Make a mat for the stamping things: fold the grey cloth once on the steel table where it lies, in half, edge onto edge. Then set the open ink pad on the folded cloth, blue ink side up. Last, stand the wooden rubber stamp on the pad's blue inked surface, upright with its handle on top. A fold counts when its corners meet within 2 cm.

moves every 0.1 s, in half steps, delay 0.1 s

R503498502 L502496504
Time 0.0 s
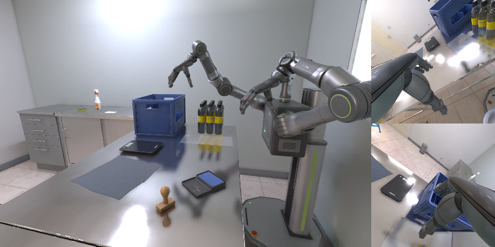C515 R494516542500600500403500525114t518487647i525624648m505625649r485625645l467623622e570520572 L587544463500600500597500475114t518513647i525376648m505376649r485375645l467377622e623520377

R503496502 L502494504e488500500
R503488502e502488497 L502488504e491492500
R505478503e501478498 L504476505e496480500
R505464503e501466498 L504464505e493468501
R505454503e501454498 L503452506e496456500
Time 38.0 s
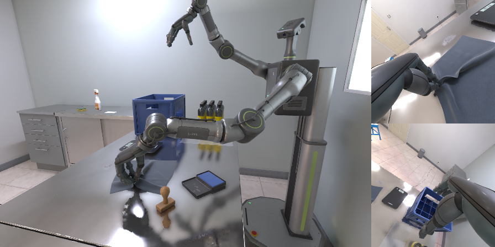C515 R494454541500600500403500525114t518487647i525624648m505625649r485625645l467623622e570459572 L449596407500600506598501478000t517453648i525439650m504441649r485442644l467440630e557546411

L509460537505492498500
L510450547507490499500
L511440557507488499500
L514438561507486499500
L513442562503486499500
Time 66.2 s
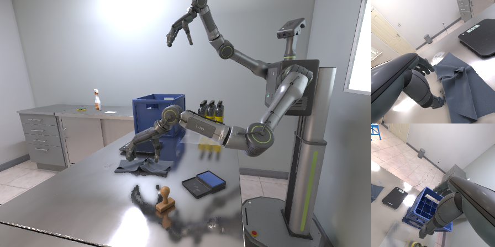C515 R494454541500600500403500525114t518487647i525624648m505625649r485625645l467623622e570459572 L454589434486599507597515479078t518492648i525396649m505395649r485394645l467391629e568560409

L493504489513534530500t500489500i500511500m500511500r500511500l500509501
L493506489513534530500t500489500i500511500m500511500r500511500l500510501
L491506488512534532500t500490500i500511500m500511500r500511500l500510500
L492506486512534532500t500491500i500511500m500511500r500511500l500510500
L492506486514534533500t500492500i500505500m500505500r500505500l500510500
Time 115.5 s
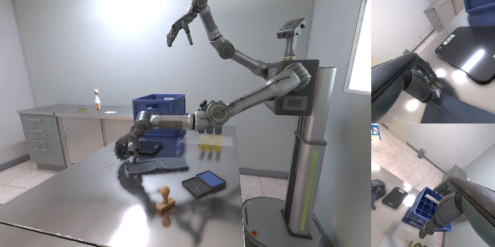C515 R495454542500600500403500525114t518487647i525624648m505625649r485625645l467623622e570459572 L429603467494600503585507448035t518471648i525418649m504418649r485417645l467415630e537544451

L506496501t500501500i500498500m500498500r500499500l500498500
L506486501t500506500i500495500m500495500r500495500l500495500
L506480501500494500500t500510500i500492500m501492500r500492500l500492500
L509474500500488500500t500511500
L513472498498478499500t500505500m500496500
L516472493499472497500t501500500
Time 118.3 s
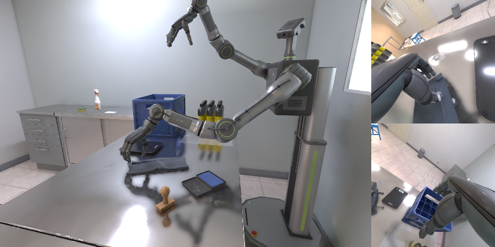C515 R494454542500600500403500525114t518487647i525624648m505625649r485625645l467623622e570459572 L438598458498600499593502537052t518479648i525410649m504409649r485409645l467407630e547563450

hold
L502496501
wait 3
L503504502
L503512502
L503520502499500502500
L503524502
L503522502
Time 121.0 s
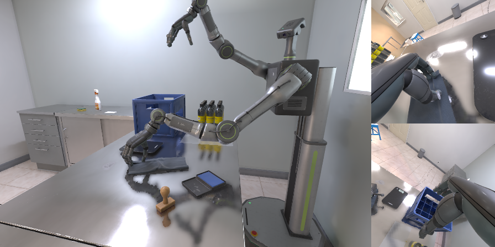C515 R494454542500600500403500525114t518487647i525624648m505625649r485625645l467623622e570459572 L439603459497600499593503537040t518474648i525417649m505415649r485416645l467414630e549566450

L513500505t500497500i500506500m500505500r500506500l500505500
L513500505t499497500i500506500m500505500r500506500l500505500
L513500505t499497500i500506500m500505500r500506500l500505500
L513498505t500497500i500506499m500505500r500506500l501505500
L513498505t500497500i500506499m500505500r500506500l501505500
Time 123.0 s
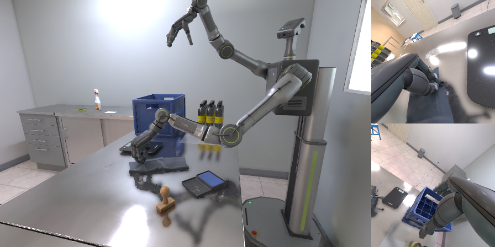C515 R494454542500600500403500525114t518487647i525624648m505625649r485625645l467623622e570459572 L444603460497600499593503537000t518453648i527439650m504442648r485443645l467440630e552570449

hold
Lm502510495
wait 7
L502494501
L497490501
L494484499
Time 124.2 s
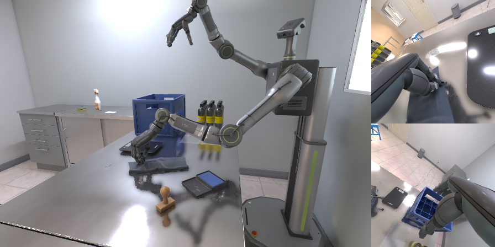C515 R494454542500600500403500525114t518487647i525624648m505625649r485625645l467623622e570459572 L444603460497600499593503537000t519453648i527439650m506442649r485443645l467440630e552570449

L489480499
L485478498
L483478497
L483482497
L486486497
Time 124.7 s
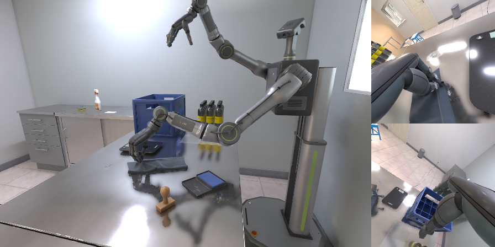C515 R494454542500600500403500525114t518487647i525624648m505625649r485625645l467623622e570459572 L441600460497600499593503537000t519453648i527439650m506442649r485443645l467440630e549566450

hold
hold
hold
hold
L505486496
L506476490
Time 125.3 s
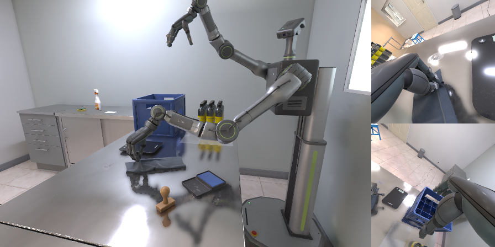C515 R494454541500600500403500525114t518487647i525624648m505625649r485625645l467623622e570459572 L439599459497600499593503537000t519453648i527439650m506442649r485443645l467440630e548565450

L507462479
L509450473
L511442465
L512438459
L515440458
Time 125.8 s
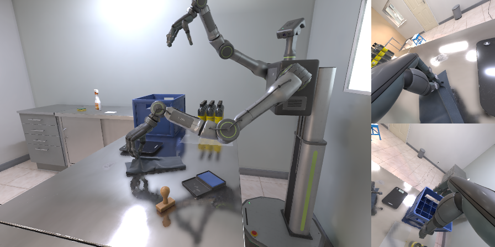C515 R494454541500600500403500525114t518487647i525624648m505625649r485625645l467623622e570459572 L440591454497600499593504537000t519453648i527439650m506442649r485443645l467440630e548562444

L513444457
L512452463
L510462471
L507474483
hold
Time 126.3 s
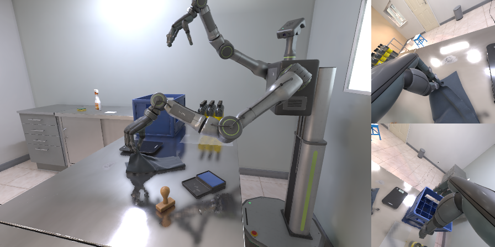C515 R494454541500600500403500525114t518487647i525624648m505625649r485625645l467623622e570459572 L442582447497600499593504537000t519453648i527439650m506442649r485443645l467440630e548558438

hold
hold
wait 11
L502502505
L500506512
L498512520
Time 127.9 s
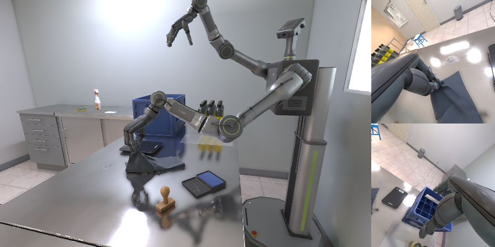C515 R494454541500600500403500525114t518487647i525624648m505625649r485625645l467623622e570459572 L442581446497600499593503537000t519453648i527439650m506442649r485443645l467440630e548558438

L497516526
L496522528
L493524528
L493528528
L493528528
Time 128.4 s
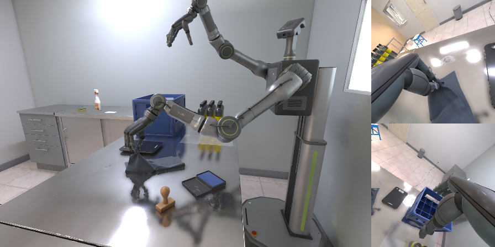C515 R494454542500600500403500525114t518487647i525624648m505625649r485625645l467623622e570459572 L441586451497600499593503537000t519453648i527439650m506442649r485443645l467440630e547559443

L494528527
L495528525
L497522521
L498516515
hold
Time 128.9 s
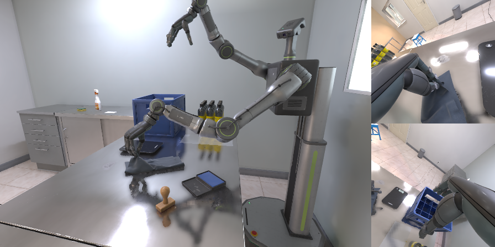C515 R494454542500600500403500525114t518487647i525624648m505625649r485625645l467623622e570459572 L439592455497600499593503537000t519453648i527439650m506442649r485443645l467440630e547561447

hold
L502498504
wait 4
L503494502
hold
hold
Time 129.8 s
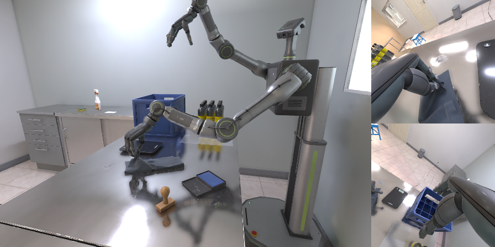C515 R494454542500600500403500525114t518487647i525624648m505625649r485625645l467623622e570459572 L439593456497600499593503537000t519453648i527439650m506442649r485443645l467440630e547562448

hold
L502496501
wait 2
L498500503
L494506506
L488514509
L483520509
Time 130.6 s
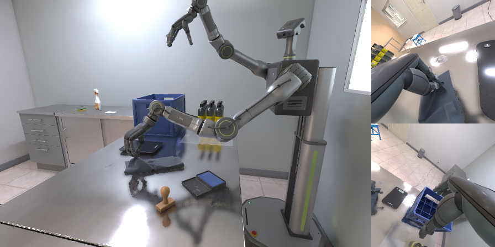C515 R494454541500600500403500525114t518487647i525624648m505625649r485625645l467623622e570459572 L438593457497600499593503537000t519453648i527439650m506442649r485443645l467440630e546561449

L481522510
L481524510
L482522511
L482518511
L486514508
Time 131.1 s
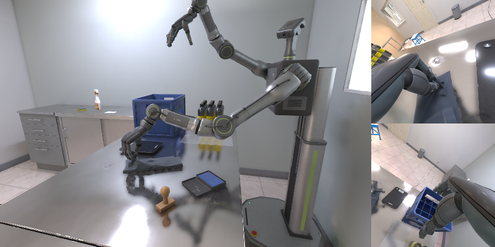C515 R494454542500600500403500525114t518487647i525624648m505625649r485625645l467623622e570459572 L433598458497600499593503537000t519453648i527439650m506442649r485443645l467440630e544559453

L492510507
L495504504
hold
hold
hold
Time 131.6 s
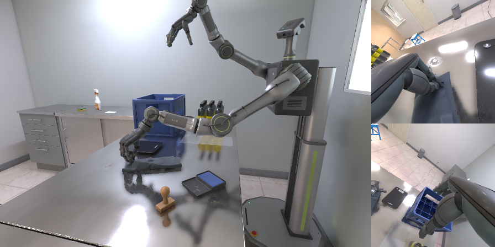C515 R494454541500600500403500525114t518487647i525624648m505625649r485625645l467623622e570459572 L431601459497600499593503537000t519453648i527439650m506442649r485443645l467440630e543558455

hold
L507496504
L507496508
L509496512
L511496518
L512498516
L510498515
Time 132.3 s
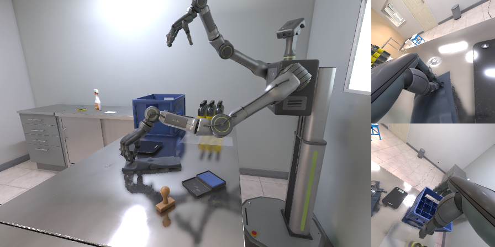C515 R494454541500600500403500525114t518487647i525624648m505625649r485625645l467623622e570459572 L432601461497600499593504537000t519453648i527439650m506442649r485443645l467440630e543559456

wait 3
L503496502
hold
hold
Lt504467484i495520491m499507496r500497500l500498500
Lt501487493i497503497m499494499r499487501l498491501
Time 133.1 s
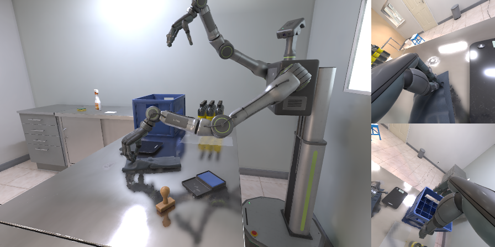C515 R494454542500600500403500525114t518487647i525624648m505625649r485625645l467623622e570459572 L433601462497600499593503537000t519453648i528439650m506441649r485442645l467440630e544560456

Lt499512499i498485499m499484500r499481501l499477501
Lt499522501i497478501m500479501r500480500l501481500
Lt500526502i498480500m500483500r501488499l502483499
Lt500514501i499487499m500487500r501490499l501491499
Lt500503500i499496499m500494500
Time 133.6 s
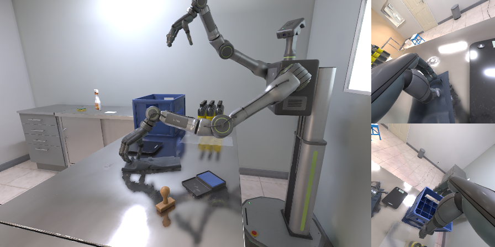C515 R494454542500600500403500525114t518487647i525624648m505625649r485625645l467623622e570459572 L433601462497600499593503537039t518475648i525417649m505419648r485419644l467415630e544560456

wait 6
L503494502
hold
hold
L503492502
L503490502
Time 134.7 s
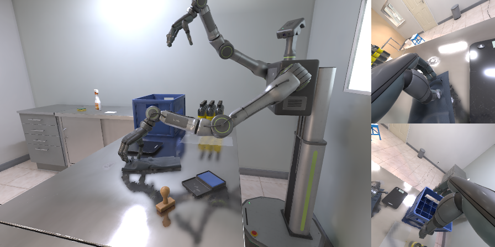C515 R494454542500600500403500525114t518487647i525624648m505625649r485625645l467623622e570459572 L433600462497600499593503537040t518473648i525415649m505415649r485415644l467413630e544560456

L503484502
L504478500
L504474500
L504470500
L503472502
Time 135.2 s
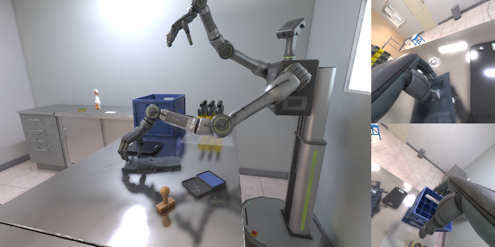C515 R494454542500600500403500525114t518487647i525624648m505625649r485625645l467623622e570459572 L433598462497600499593503537040t518473648i525415649m505415649r485415644l467413630e543559455

L503476502
L503482502
hold
hold
hold
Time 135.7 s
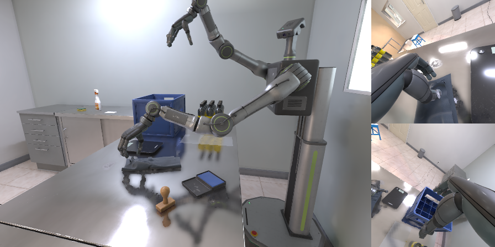C515 R494454542500600500403500525114t518487647i525624648m505625649r485625645l467623622e570459572 L433594462497600499593503537040t518473648i525415649m505415649r485415644l467413630e543558455

hold
L521496507497502505500
L541494512496506511500
L565492519495512518500
L583490524493514521500
L596492529493518524500
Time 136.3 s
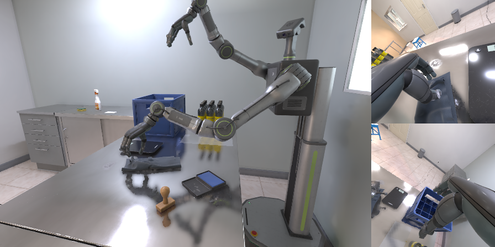C515 R494454542500600500403500525114t518487647i525624648m505625649r485625645l467623622e570459572 L439593464490599497594510534040t518473648i525415649m505415649r485415644l467413630e551568451

L608494533492520526500
L612500534492520526500
L609506532494520527500
L604512531495520525500
L600516531495520525500
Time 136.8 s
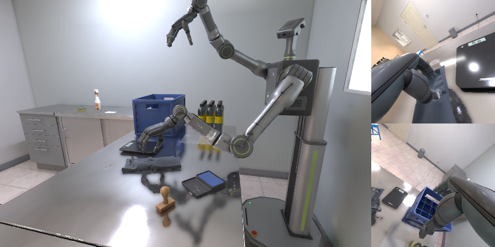C515 R494454542500600500403500525114t518487647i525624648m505625649r485625645l467623622e570459572 L458593470472596494593529521040t518473648i525415649m505415649r485415644l467413630e571587445

L596516529496518523500
L592516529496518523500
L578514524498514520500
L563512519498512515500
L543508513499508511500
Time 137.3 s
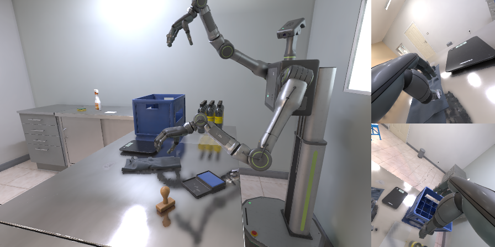C515 R494454542500600500403500525114t518487647i525624648m505625649r485625645l467623622e571459572 L474596475456590495589544509040t518473648i525415649m505415649r485415644l467413630e591599444

hold
hold
L505498503
hold
hold
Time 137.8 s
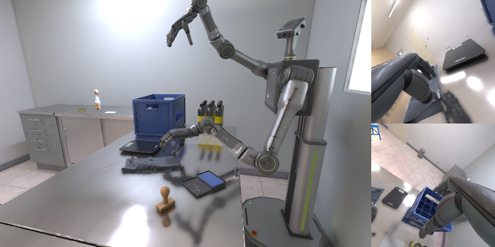C515 R494454542500600500403500525114t518487647i525624648m505625649r485625645l467623622e571459572 L478597476453588496588547506040t518473648i525415649m505415649r485415644l467413630e595601444

L503502502
L502506504
L501512503
L501514503
L502514501
L503512502
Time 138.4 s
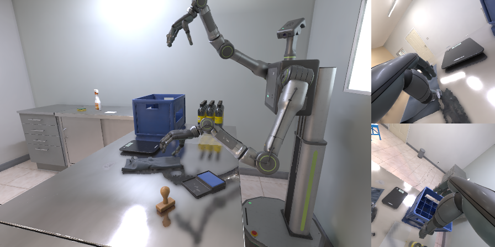C515 R494454542500600500403500525114t518487647i525624648m505625649r485625645l467623622e570459572 L478600476453588496588547506040t518473648i525415649m505415649r485415644l467413630e596602445

L508506502
L512504502
L518504501
L524502502t500503500
L527502501t500504501
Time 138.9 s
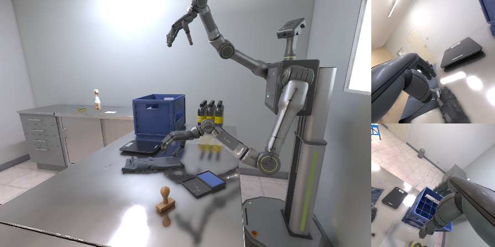C515 R494454542500600500403500525114t518487647i525624648m505625649r485625645l467623622e570459572 L480600476453588496588547506036t518469647i525415649m505415649r485415644l467413630e598603445

L530500501t500506501
L528500500
L525502500t500507501
L521502500t500507501
L516502500t500507501
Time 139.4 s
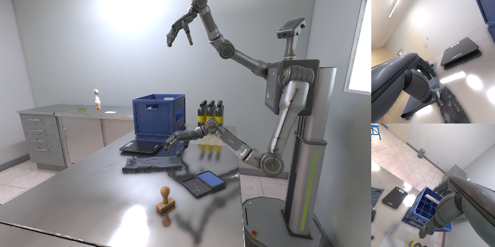C515 R494454542500600500403500525114t518487647i525624648m505625649r485625645l467623622e571459572 L484600476453588496588547506037t518470648i525415649m505415649r485415644l467413630e602604445

Lt500508501
L507502499t499509501
hold
Lt499509501
Lt499509501
Lt499510501
hold
L507502499
L510504499t499510501
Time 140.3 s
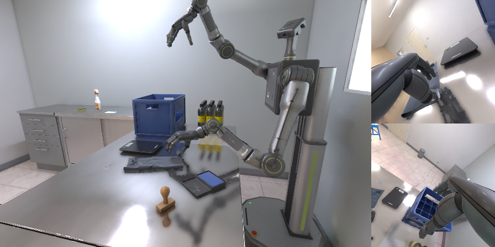C515 R494454542500600500403500525114t518487647i525624648m505625649r485625645l467623622e571459572 L485600476453588496588547506039t518472648i525415649m505415649r485415644l467413630e602604445

L514502499
L517502498
L516496500
L512490500501502498500
L504478500500504496500t499508501
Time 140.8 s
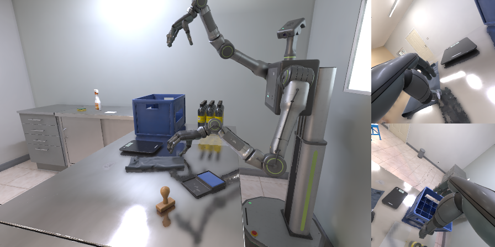C515 R494454542500600500403500525114t518487647i525624648m505625649r485625645l467623622e571459572 L488599476453588497588547506043t518476648i525415649m505415649r485415644l467413630e604604444

L498468499500506496500
L495464502500506496500t500500501
L495468502500504496500t501494500
L496476502t501492499
hold
